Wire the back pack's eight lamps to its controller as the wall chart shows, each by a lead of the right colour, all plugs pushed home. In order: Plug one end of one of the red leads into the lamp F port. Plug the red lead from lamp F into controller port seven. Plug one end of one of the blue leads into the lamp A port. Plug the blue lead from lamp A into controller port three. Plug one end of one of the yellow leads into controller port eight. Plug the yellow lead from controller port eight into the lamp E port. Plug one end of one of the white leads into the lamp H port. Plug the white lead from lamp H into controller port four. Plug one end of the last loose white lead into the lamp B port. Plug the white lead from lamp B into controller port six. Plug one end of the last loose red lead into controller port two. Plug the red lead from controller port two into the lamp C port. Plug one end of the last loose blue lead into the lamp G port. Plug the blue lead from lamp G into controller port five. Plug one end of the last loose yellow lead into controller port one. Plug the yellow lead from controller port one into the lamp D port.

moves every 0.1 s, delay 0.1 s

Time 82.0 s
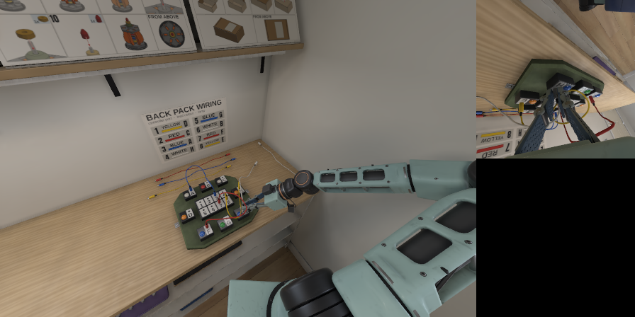C542 R506654347434573515480502402011e606548287 E502542

hold
hold
R501499500
hold
R501498500
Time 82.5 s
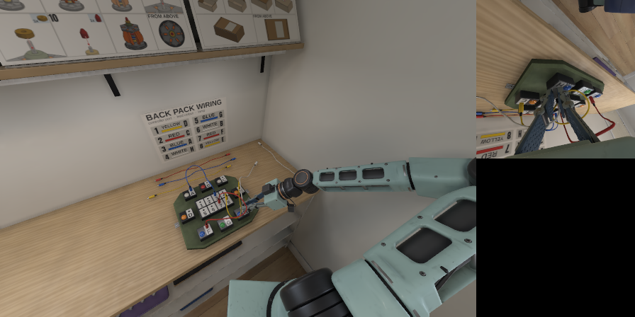C542 R506654346434574515480502402011e606547287 E502542

hold
hold
R501500500
R501502500500500500515
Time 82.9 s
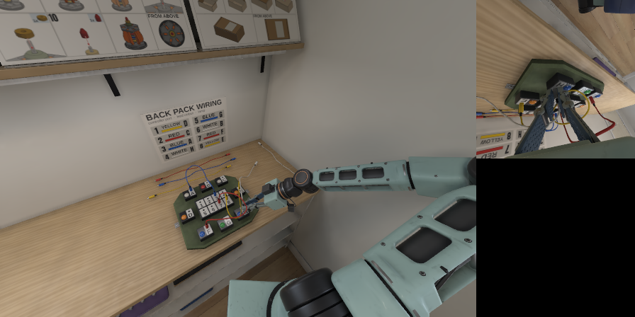C542 R506654346435574514480502402011e605546288 E502542

R501502500500500500510
hold
hold
R500499499
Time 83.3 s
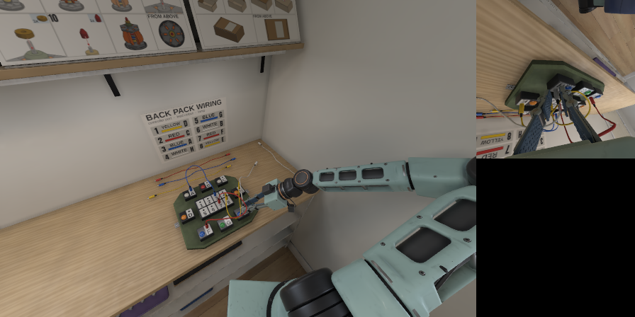C542 R507654347435574515480502402021e605547288 E502542

R502494499
R506487499
R511480500
R515473501500498500500
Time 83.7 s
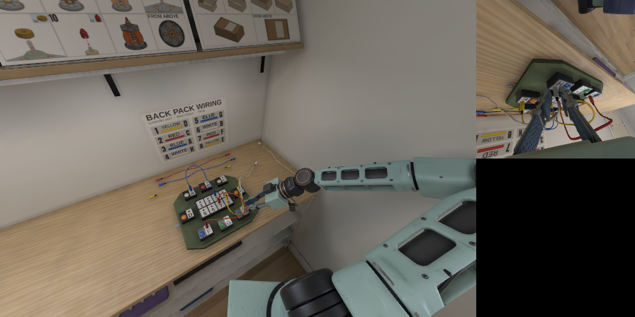C542 R508650346435574515480502402021e606544282 E502542

R520466506500495498500
R525461512499492497500
R527459521499488495500
R527459530500485493500
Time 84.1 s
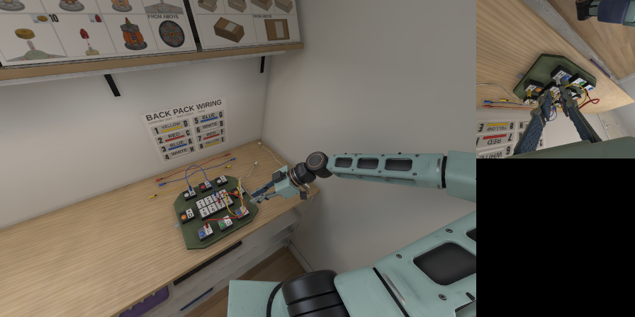C542 R519633351438578507492502400021e604539276 E502542

R524464537501483491500
R522470541501481489500
R519476544502481487500
R516481546504481486500
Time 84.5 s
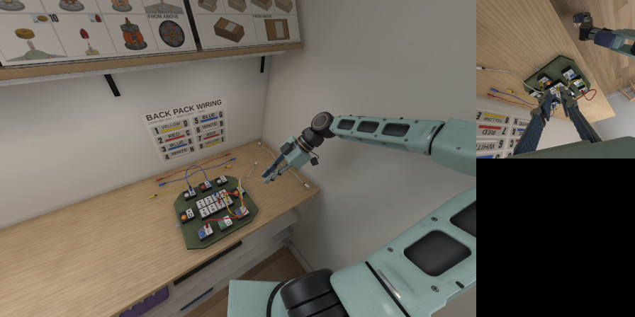C542 R528620365448585495515503401021e596537292 E502542

R511489544505481485500
R508496542506481485500
R504503540507482485500
R500508538508483485500
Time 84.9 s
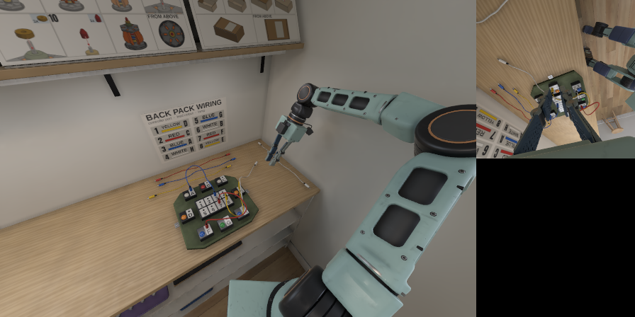C542 R534617382470595490543504410021e584539310 E502542

R496513535509483485500
R494516532511482486500
R492520530512483486500e480505517
R491523530513483487500
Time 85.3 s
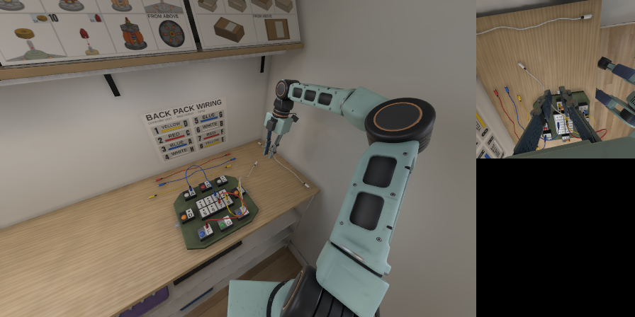C542 R533623396492600497565503424021e573542320 E502542

R488526529513483488500
R487529527514483488500
R485531524514483489500
R485534523515483491500
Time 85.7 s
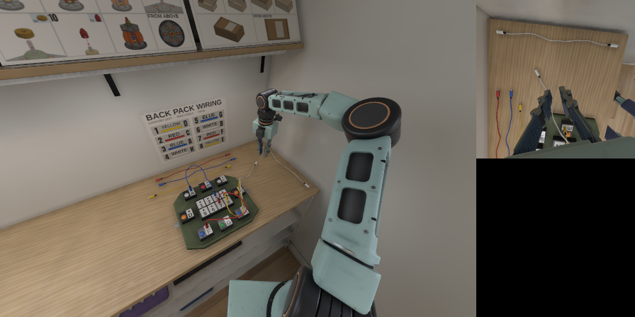C542 R528636409510598518584502446021e566544325 E502542

R486537521514484493500
R488538518513487494500e494511510
R491535515510490496500
R494529510506493498500
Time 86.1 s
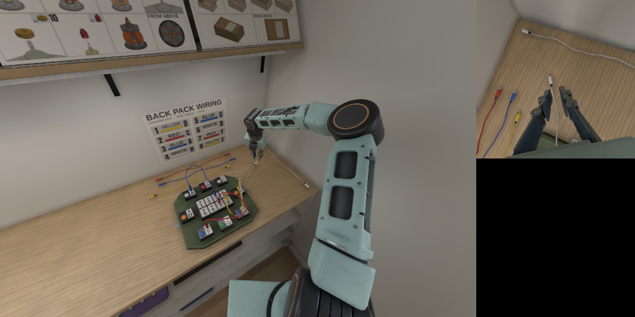C542 R523652418513592537593501463021e564548329 E502542

R498520506503496499500
R499513503
R499505501501500500500
hold
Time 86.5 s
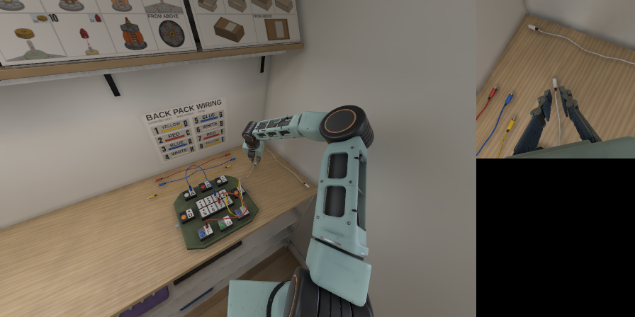C542 R523658419513591540594501466021e563550331 E502542

hold
hold
R501502502504501499500
R501504503508503497500
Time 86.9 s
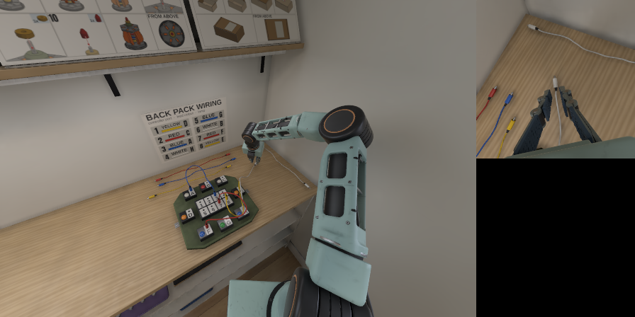C542 R523658420514590542594501465021e562550331 E502542

R501508504513505494500
R503510506517507492500e479499506
R502511507518507492500e479507510
R502511507517506492500
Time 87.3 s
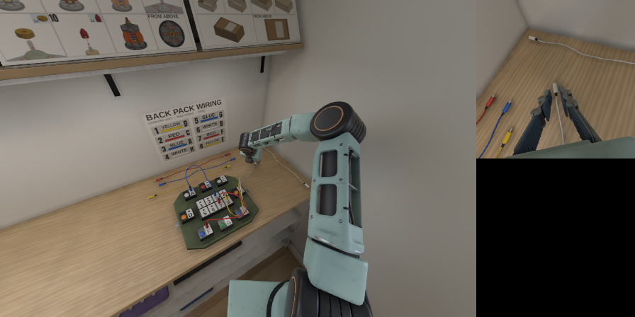C542 R524661423525578557591501458021e554550334 E502542

R501512506513504494500
R501512505508503497500
R502510503
R501507502501500499500
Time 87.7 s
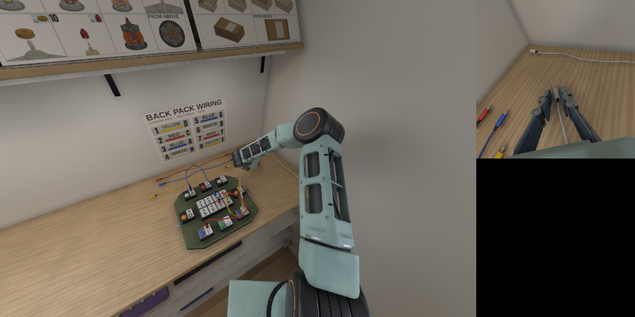C542 R525666426534566567588501453021e549555337 E502542

hold
hold
hold
R500500500500500500479
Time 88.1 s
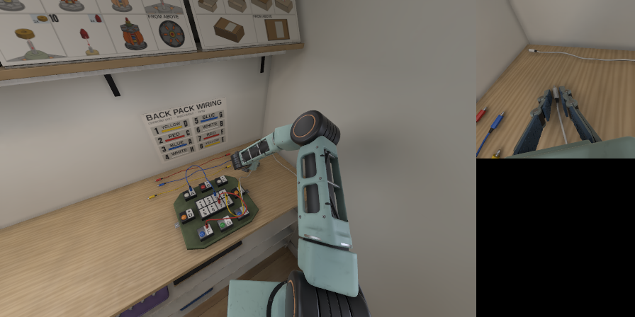C542 R525668426535566567589501454021e548556338 E502542

hold
hold
hold
hold
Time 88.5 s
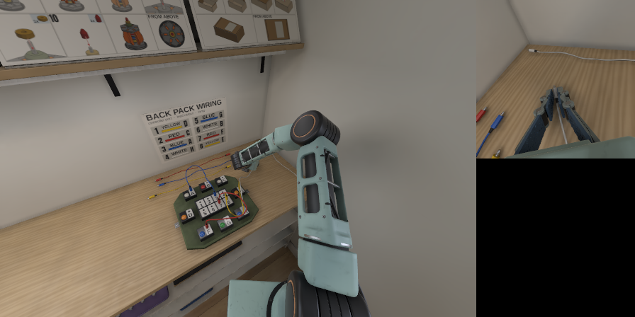C542 R525668426535566567589501454011e548556338 E502542

hold
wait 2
R500495500
R500489500499500501500
R497478499496500502500
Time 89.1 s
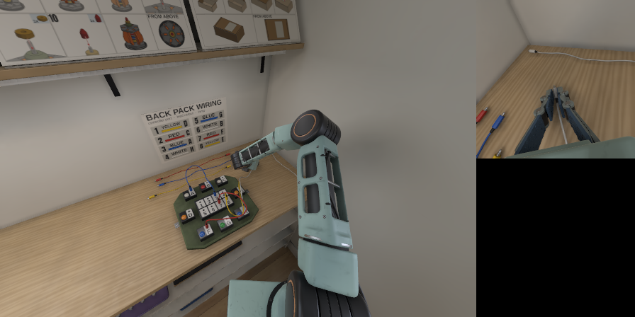C542 R525665426534566567589501454011e549554337 E502542

R493469500493500504500e506479488
R486463499488501507500e508479487
R479463496484500510500e509484489
R471466493482499512500e508492493
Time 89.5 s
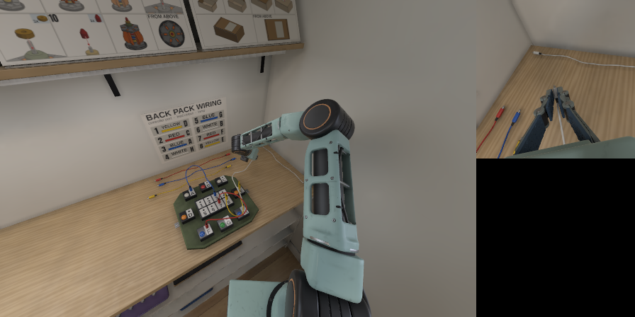C542 R518649424525581552588503453011e552545332 E502542

R466473490481499513500e505502500
R463478487480499514500e502510506
R462482484480499513500e497515509
R463486482480498513500
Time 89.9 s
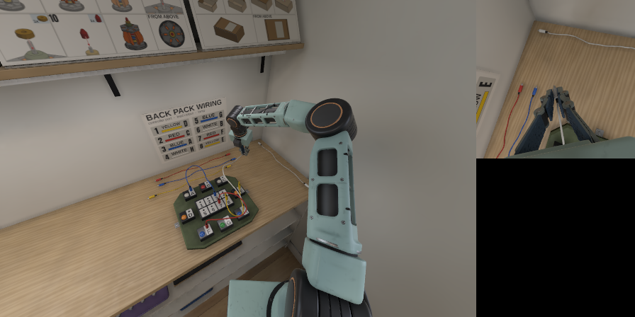C542 R501639417507596527588507453011e552548333 E502542

R462487481480498513500
R464488480479498513500
R465490479479498512500
R468493477480498511500
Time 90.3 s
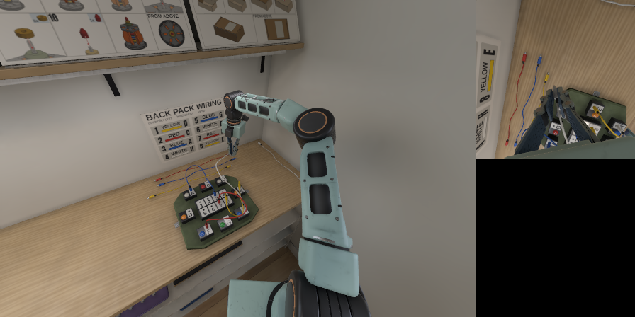C542 R487634409489599500588509453011e546557339 E502542

R472495473479497510500
R479498469479497509500
R484503466478497508500
R492508463479498507500
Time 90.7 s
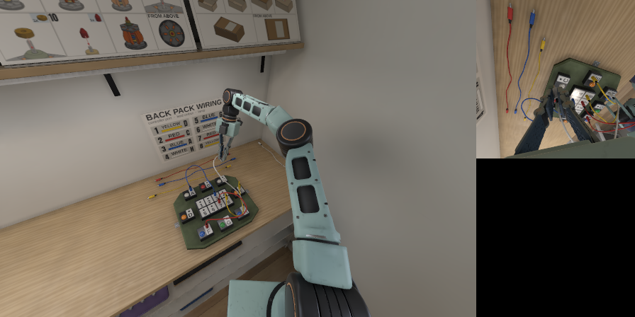C542 R477632395476592469589508454011e538567343 E502542

R498513462480498506500e509524505
R505515465484498504500e519521502
R508517468488499503500e524515501
R508517471491500502500
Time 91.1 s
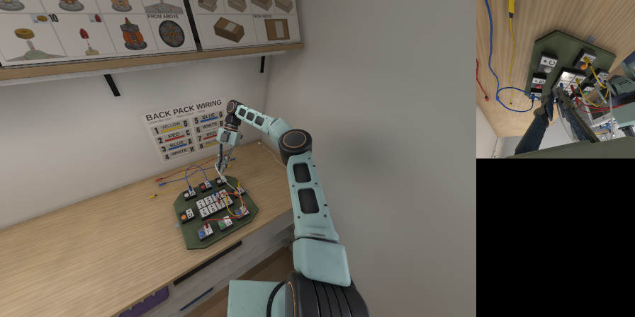C542 R478639377471579447589503455011e545575344 E502542

R508517474492500502500
R506517480493499501500
R505516486496499501500
R503516492498500500500
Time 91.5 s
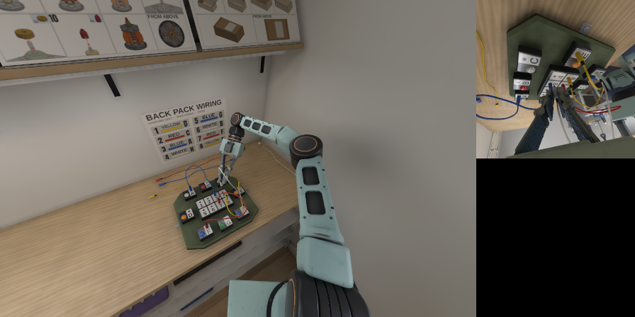C542 R480645370470574440590501456011e553579343 E502542

R501514497
R499511500
R500507501
hold
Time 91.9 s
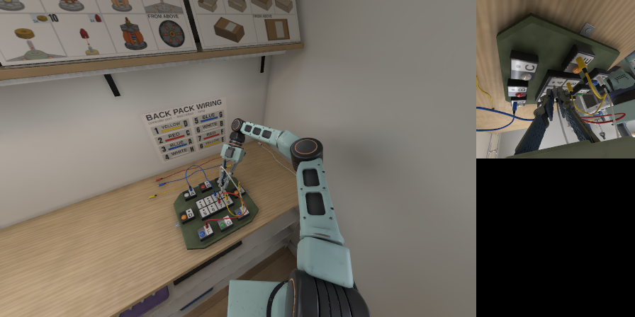C542 R480650369470574440589501455011e553582344 E502542

R500501500
hold
hold
R500502500
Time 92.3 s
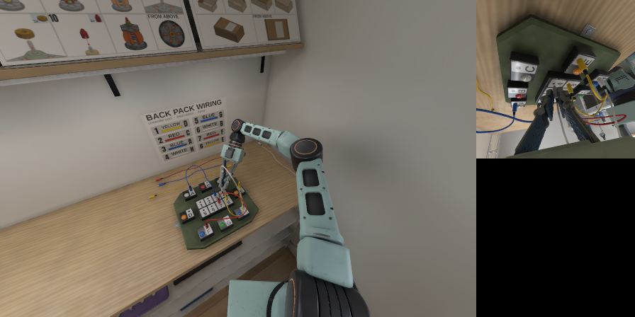C542 R480650369470574440589501455011e553582344 E502542

R500504500
R499507500
R499509500
R499511500
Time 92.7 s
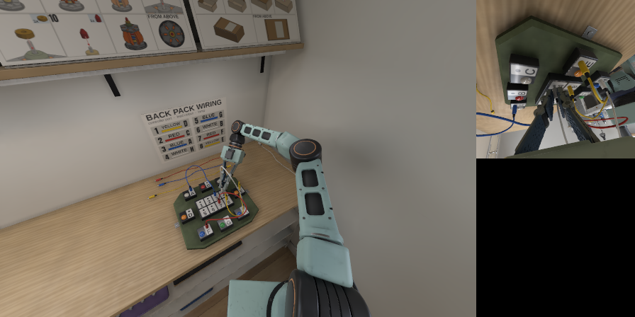C542 R480652369470574440590501455011e552583344 E502542

R500512500500500500500
R500511500
hold
R500504500
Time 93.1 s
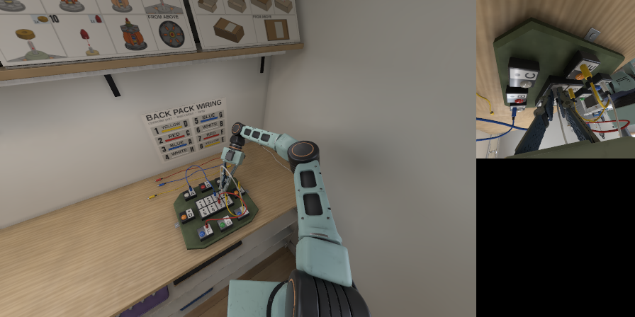C542 R480654370469573439590501456011e551584345 E502542

R500502500
hold
hold
R500500500
R500499500
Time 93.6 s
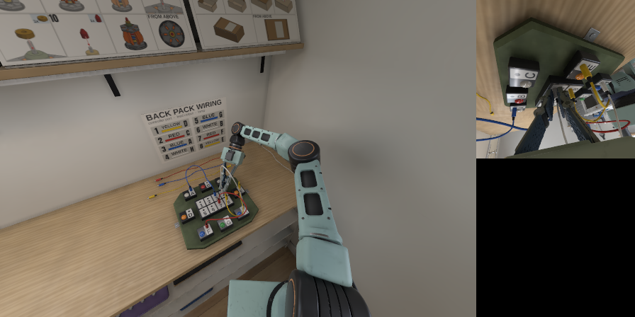C542 R480654369470574440590501456011e552584344 E502542

hold
hold
R500501500
R500502500500500500515
R500503500500500500510
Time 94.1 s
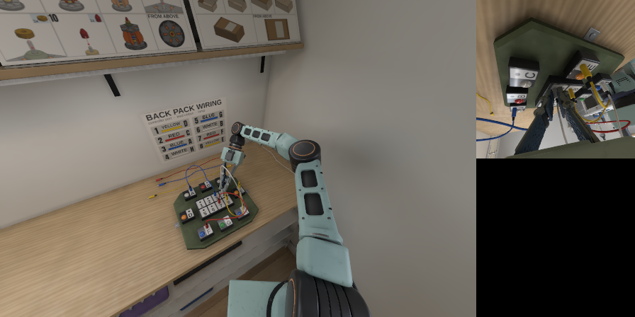C542 R480654369470574440590501456011e552584344 E502542

hold
hold
R500498501
R501493503
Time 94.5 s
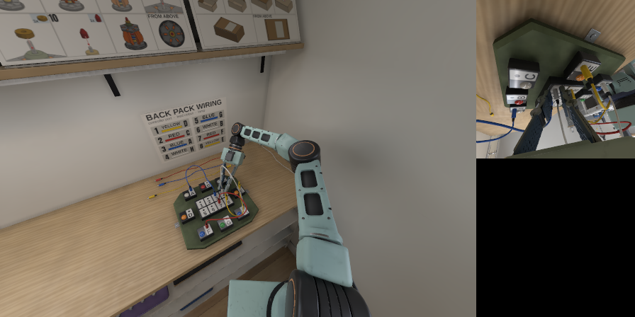C542 R480654369470574440590501456021e552584344 E502542

R503485506
R507474511500503499500
R510464516501507497500
R514453520502513494500e508476495
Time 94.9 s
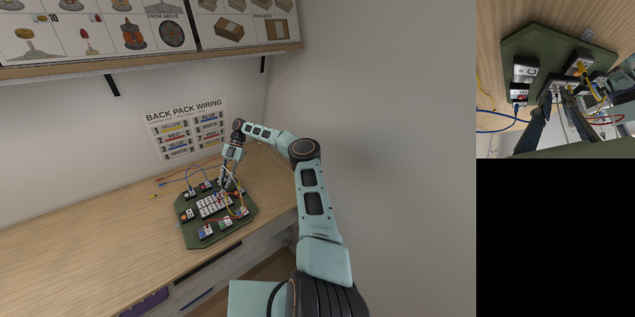C542 R482646373468574441588500452021e552578343 E502542

R517447522502518492500e511469491
R519448521502523491500e515462487
R519453517502526490500e519462484
R520462514501527489500e519466482
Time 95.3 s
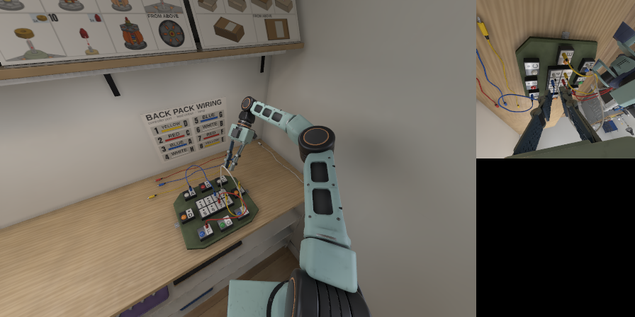C542 R490622384462582457566491425021e559563338 E502542

R520471512500527489500e517469482
R519476511500528489500e516471481
R519480509499528489500e512472481
R517485508498528490500e509475482
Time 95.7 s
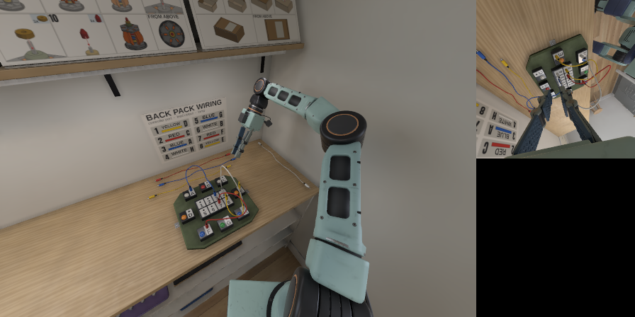C542 R498612389461587471533484407021e565550330 E502542

R515489508498528491500
R514491508497528492500
R513492508497529492500
R512495508496529492500
